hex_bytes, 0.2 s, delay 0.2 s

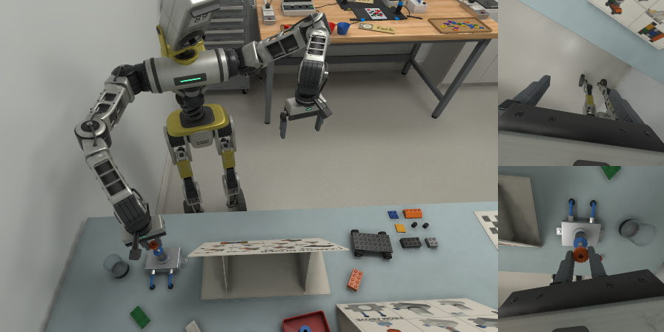R -305 811 352, 0 100 1, -94 0 -33, 26. L 159 614 648, 0 100 0, -96 0 -28, 110. Base. Camera 958, -1 77 63, 100 1 0

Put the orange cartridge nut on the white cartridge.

8017FE86D800800800E0F800800800800800800000800800800
